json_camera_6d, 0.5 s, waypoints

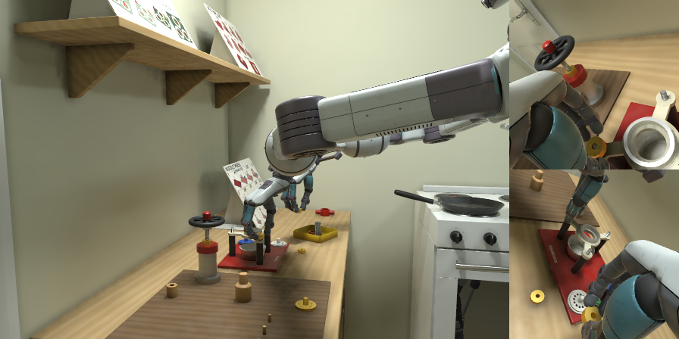R 159 133 1512, 0 99 12, -86 6 -51, 17, tips 21 39 153, 33 77 154, 8 75 154. L 16 190 1283, 1 99 12, 79 -8 61, 33, tips 21 -31 153, 33 -84 155, 9 -84 154. Base. Camera 457, -1 -99 -12
{"right": {"position": [0.159, 0.133, 1.512], "rotation": [0.512, 0.100, -0.853, -0.859, 0.064, -0.508], "gripper": 0.017, "thumb": [0.021, 0.039, 0.153], "index": [0.033, 0.077, 0.154], "middle": [0.008, 0.075, 0.154]}, "left": {"position": [0.016, 0.190, 1.283], "rotation": [-0.616, -0.089, 0.783, 0.788, -0.078, 0.611], "gripper": 0.033, "thumb": [0.021, -0.031, 0.153], "index": [0.033, -0.084, 0.155], "middle": [0.009, -0.084, 0.154]}, "base": [0.000, 0.000, 0.000]}

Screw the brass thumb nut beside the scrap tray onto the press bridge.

{"right": {"position": [0.159, 0.133, 1.512], "rotation": [0.512, 0.099, -0.853, -0.859, 0.064, -0.508], "gripper": 0.002, "thumb": [0.022, 0.051, 0.150], "index": [0.033, 0.069, 0.152], "middle": [0.009, 0.071, 0.152]}, "left": {"position": [0.017, 0.190, 1.282], "rotation": [-0.615, -0.087, 0.783, 0.788, -0.078, 0.610], "gripper": 0.020, "thumb": [0.021, -0.036, 0.153], "index": [0.033, -0.076, 0.155], "middle": [0.009, -0.078, 0.154]}, "base": [0.000, 0.000, 0.000]}
